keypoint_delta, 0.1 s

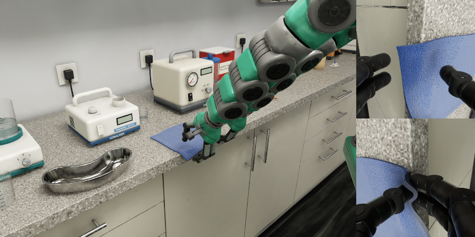R 125 459 872, -37 82 43, 53 57 -63, 0, tips 0 -10 146, 12 2 147, -12 3 147. L 33 443 773, -37 82 44, -53 -58 62, 54, tips 0 36 146, 12 -35 147, -12 -35 146. Camera 473, -1 41 91, 100 2 0

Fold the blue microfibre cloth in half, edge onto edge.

R500500500498498503502503497t500525486i500481489m500480489 L501505499t500500500i500500500m500500501
